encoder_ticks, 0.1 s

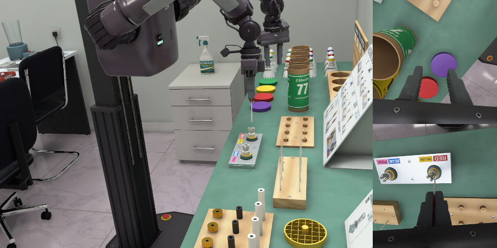R joints 119 -12 -120 92 -66 28 2, 407 51 164, 3 -20 -98, -13 97 -21, 1. L joints 127 63 -126 115 -81 13 84, 424 308 206, 0 0 -100, -81 -59 0, 36. Torso joints 727. Camera 771 -1191 618, -41 83 -38, 91 40 -11
3404,1911,682,3097,1301,2365,2071,1,3490,2765,616,3361,1128,2195,3007,36,727

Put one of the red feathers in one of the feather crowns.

3390,1909,673,3094,1306,2354,2074,0,3490,2766,616,3361,1128,2195,3007,36,727
